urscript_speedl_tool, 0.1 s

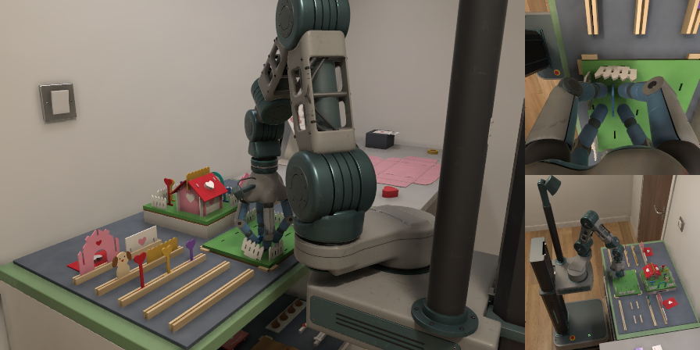R 3 412 929, 0 100 0, -18 0 98, 29, tips 0 -24 157, 24 0 157, 0 24 157, -24 0 157. Base. Camera 470, 0 27 96, 100 0 0

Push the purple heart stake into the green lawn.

speedl(in_tool([0.001, -0.002, -0.009, 0.00, 0.00, 0.00]), a=5)
rq_move(210)
set_thumb([0.000, 0.000, 0.000])
set_index([0.000, 0.000, 0.000])
set_middle([0.000, 0.000, 0.000])
set_ring([0.000, 0.000, 0.000])
set_base([0.000, 0.000, 0.00])
